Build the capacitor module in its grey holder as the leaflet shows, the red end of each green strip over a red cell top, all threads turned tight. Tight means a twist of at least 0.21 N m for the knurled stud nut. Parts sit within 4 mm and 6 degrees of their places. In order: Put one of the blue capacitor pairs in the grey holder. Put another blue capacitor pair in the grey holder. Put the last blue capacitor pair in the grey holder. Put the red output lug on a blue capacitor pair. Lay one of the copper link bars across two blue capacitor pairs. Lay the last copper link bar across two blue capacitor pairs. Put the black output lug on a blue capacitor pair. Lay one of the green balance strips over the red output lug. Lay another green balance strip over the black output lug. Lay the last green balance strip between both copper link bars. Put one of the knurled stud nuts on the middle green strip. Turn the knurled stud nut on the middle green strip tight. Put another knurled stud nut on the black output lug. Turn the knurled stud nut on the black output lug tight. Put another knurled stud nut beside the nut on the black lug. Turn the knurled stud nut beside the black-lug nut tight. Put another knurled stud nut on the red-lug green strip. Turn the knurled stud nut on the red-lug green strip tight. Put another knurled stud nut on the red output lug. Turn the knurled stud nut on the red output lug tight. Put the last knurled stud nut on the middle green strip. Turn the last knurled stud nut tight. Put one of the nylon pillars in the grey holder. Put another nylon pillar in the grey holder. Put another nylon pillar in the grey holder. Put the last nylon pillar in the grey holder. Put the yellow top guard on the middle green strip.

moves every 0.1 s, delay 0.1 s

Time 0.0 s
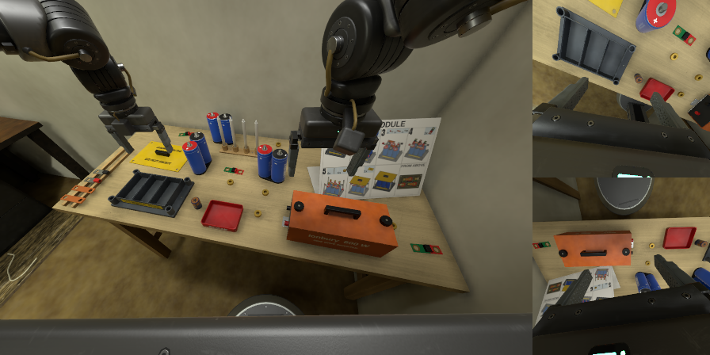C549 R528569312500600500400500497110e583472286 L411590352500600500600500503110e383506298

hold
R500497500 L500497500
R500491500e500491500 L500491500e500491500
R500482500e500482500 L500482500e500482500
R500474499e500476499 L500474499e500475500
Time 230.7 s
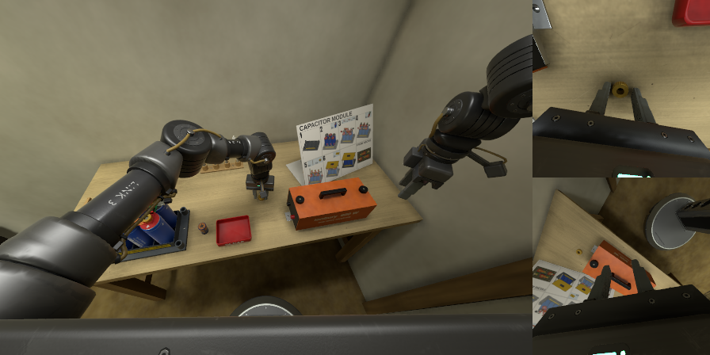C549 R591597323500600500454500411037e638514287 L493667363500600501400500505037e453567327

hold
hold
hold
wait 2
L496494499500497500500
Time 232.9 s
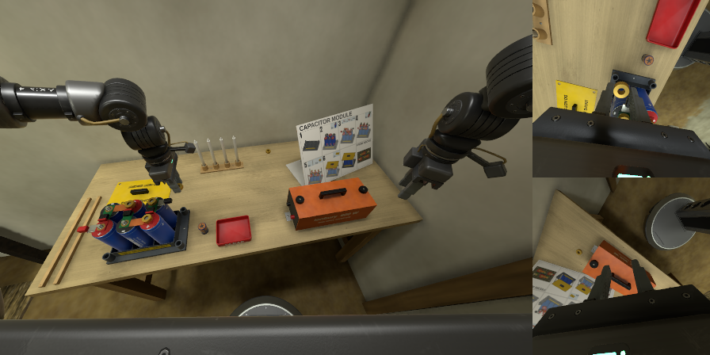C549 R591597323500600500454500411037e638514288 L419618339500600500536500407027e375528302

L437492481499451500500e458497456
L437498480499451500500
L437500480500451501500
L439502481500452501500
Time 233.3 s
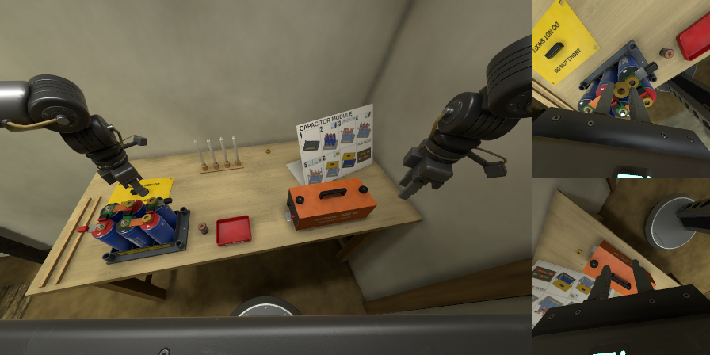C549 R591597323500600500454500411037e638514287 L394616330501600500587499451027e359530284

L440507481500453501500
L449511484500460501500e480516468
L462513488500471501500e487511477
L478511494500482500500
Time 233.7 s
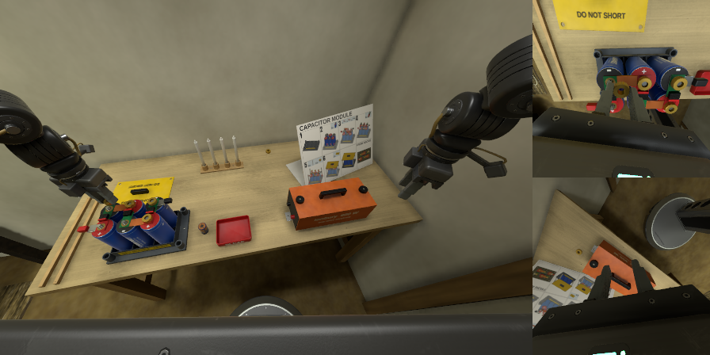C549 R591597323500600500454500411037e639514288 L374620323500600500600500504027e350536270

L490506498
L498502500
hold
hold
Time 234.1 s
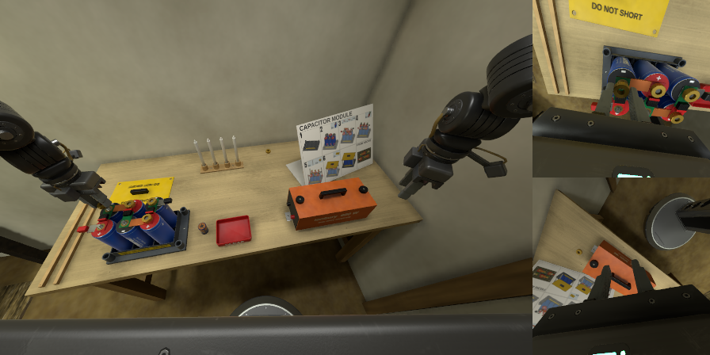C549 R591597323500600500454500411037e638514287 L371622323501600500599499512027e349537268

hold
L501500499
L502501499
L502502499
L501502499
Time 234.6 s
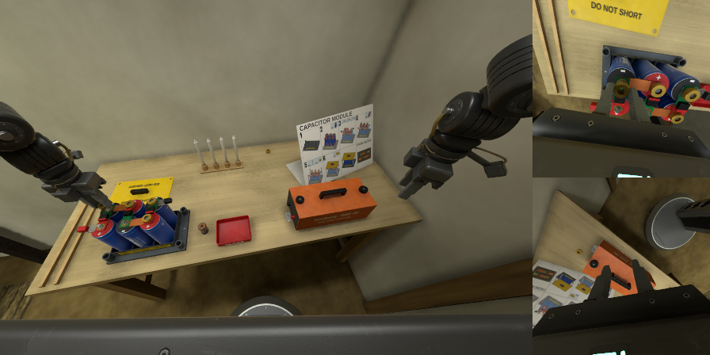C549 R591597323500600500454500411037e638514288 L371622322501600500599499511027e349537268

L500503500
L500503500
L500503500
L500502500
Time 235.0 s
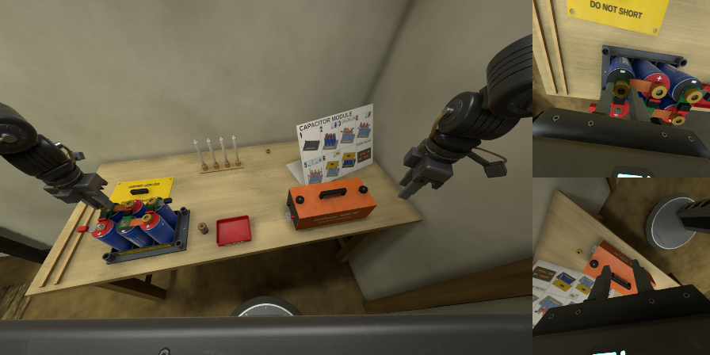C549 R591597323500600500454500411037e638514288 L371623322501600500599499511027e349538269

L500503500
L500503499
L501503499
hold
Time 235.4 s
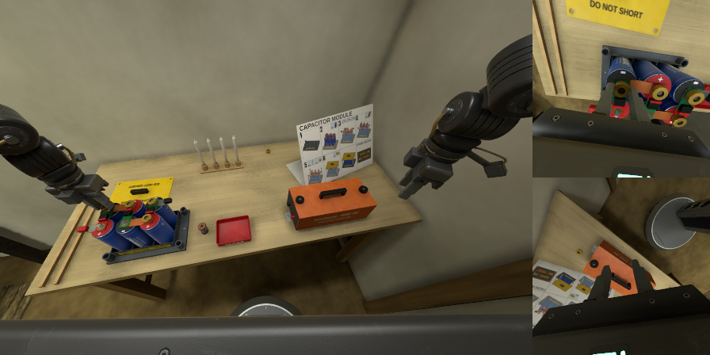C549 R591597323500600500454500411037e638514288 L371624322500600500599500511026e349538269

L500500500
hold
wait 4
L500500500500524500500
L500500501500548500500
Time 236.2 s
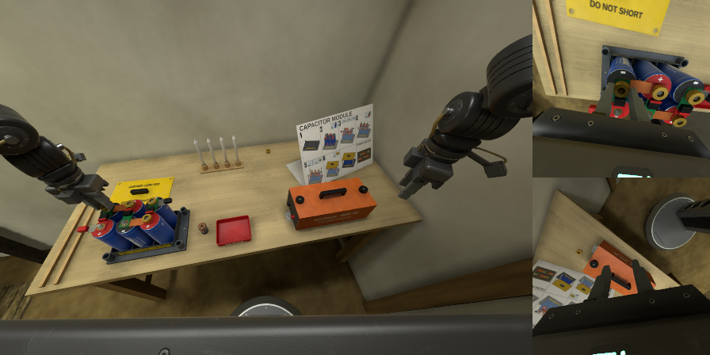C549 R591597323500600500454500411037e638514288 L371624322500600500600500502026e349538269

L501500501500561500500e502496503
L501500501500561500500
L501500501500561500500
L501500500500563500500e501497501
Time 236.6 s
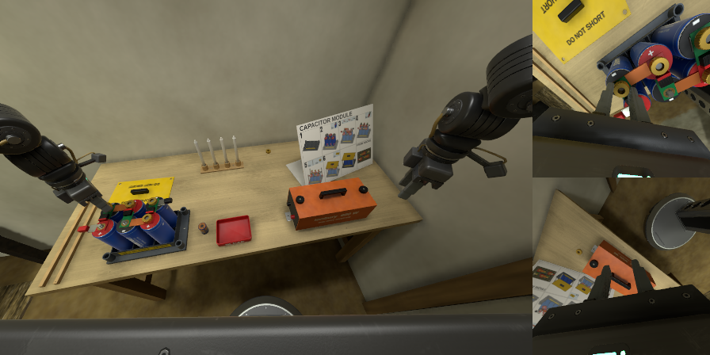C549 R591597323500600500454500411037e638514288 L371624323500600500568500426026e350537270

L501500500500563500500
L502500500500562499500
L502500500500562499500e501495500
L502500499500562499500
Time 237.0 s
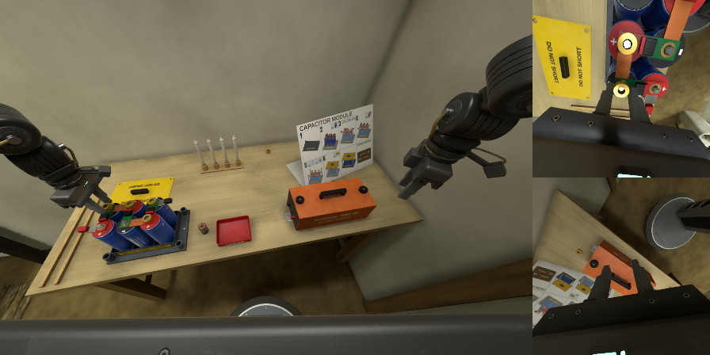C549 R591597323500600500454500411037e638514288 L371625323500600500488500401026e350536270

L502500499500562500500
L502500499500562500500
L502500499499563499500e501496501
L501500498499563499500
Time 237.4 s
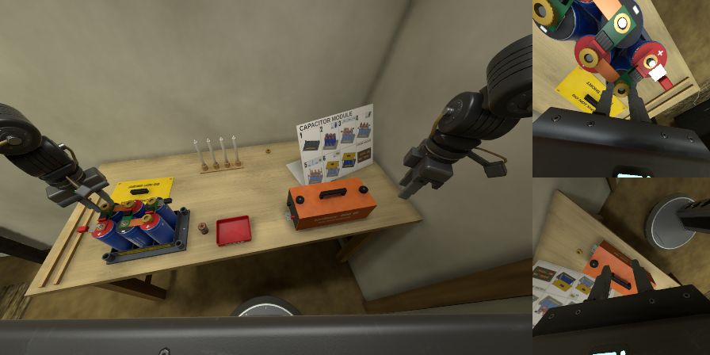C549 R591597323500600500454500411037e638514287 L371625323499600500417500444026e350535270

L501500498499562499500
L501500498500562499500
L501500498500562499500
L500500498500563500500
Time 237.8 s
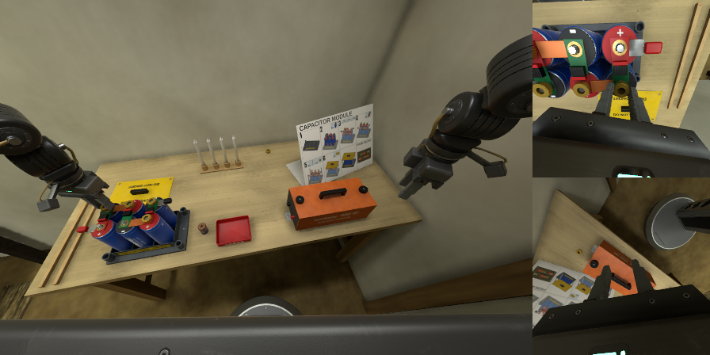C549 R591597323500600500454500411037e638514287 L371625323500600500404500527026e350534270

L500500498499562500500
L500500498499562500500
L500500499499562500500
L499500499499562500500
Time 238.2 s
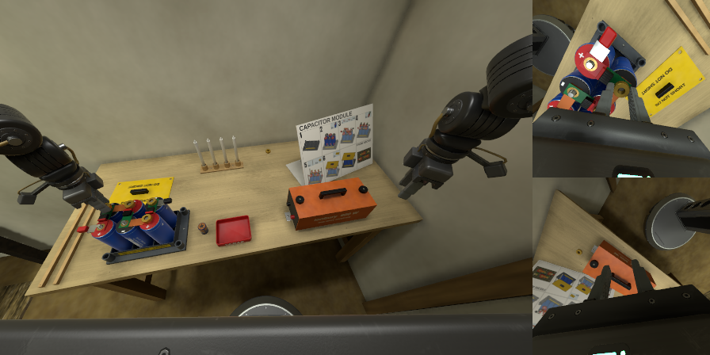C549 R591597323500600500454500411037e638514287 L371625323500600500458500591026e350534270

L499500499500562500500
L499500499500558499500
L499500499499538500500
L499500500499516500500
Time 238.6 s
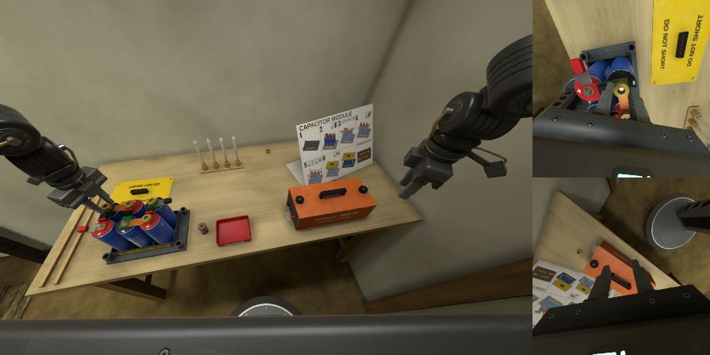C549 R591597323500600500454500411037e638514287 L371625323500600500530500595026e350534270

hold
hold
L499500500500499501510
L499500500500499501509
hold
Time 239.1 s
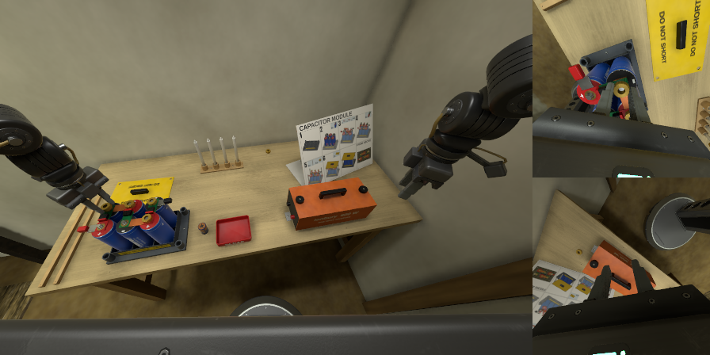C549 R591597323500600500454500411037e638514288 L371625323500600500533500594026e350534270

L499500500500500500500
hold
hold
L500500500500496500500
